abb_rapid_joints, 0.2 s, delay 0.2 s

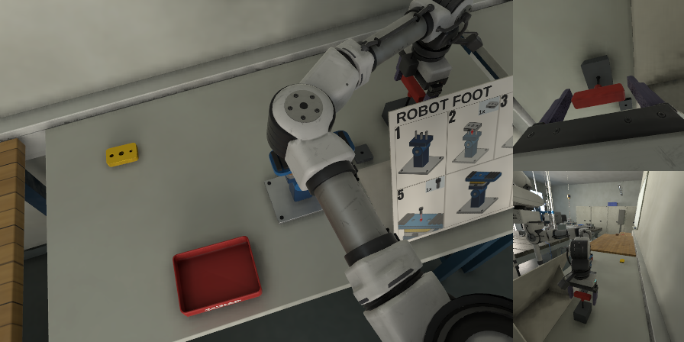R joints 3 98 92 85 -98 -88 20, 642 -413 105, 0 0 -100, -95 32 0, 100. Torso joints 605. Base. Camera 330 163 785, 45 -23 -86, -57 -82 -8
MoveAbsJ [3.1,97.8,92.3,85.2,-97.8,-88.3,20.3], vmax, fine, tool0;
g_MoveTo 100.0;
Set_torso [605.5];
Set_base [0.0,0.0,0.0];

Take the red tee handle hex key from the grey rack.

MoveAbsJ [3.1,97.8,92.3,85.1,-97.7,-88.3,20.4], vmax, fine, tool0;
g_MoveTo 60.0;
Set_base [-0.2,0.2,0.0];
